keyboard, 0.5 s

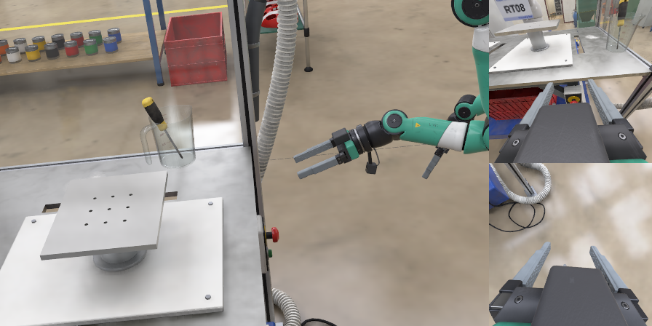R 488 1034 1702, -33 92 21, 53 0 85, 80. L 63 763 1317, -94 34 -4, -4 1 100, 69. Base. Camera 1609, -5 49 87, 100 10 0

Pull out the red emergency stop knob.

R> f46 L> f46
